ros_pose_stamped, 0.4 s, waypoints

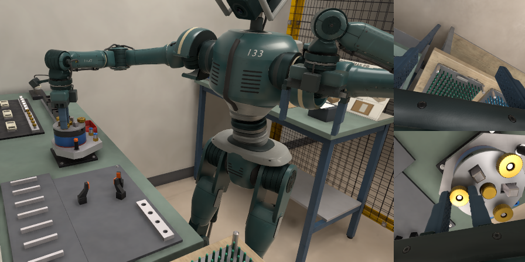R 445 -434 133, 0 0 -100, -63 -78 0, 25. L 253 291 302, 0 0 -100, 0 100 0, 110. Base. Camera 934 519 536, -72 -58 -38, -64 76 6
right_pose: {position: {x: 0.4453, y: -0.4339, z: 0.1329}, orientation: {x: -0.943, y: 0.334, z: 0.001, w: 0.000}}
right_gripper: {position: 0.0252}
left_pose: {position: {x: 0.2527, y: 0.2907, z: 0.3018}, orientation: {x: -0.001, y: 1.000, z: -0.001, w: 0.000}}
left_gripper: {position: 0.1100}
base: {forward: 0.0000, left: 0.0000, turn_left: 0.000}

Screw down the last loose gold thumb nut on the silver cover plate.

right_pose: {position: {x: 0.4452, y: -0.4337, z: 0.1322}, orientation: {x: -0.944, y: 0.331, z: 0.001, w: 0.000}}
right_gripper: {position: 0.0402}
left_pose: {position: {x: 0.2529, y: 0.2909, z: 0.3018}, orientation: {x: -0.001, y: 1.000, z: -0.001, w: 0.000}}
base: {forward: -0.0001, left: 0.0000, turn_left: 0.000}
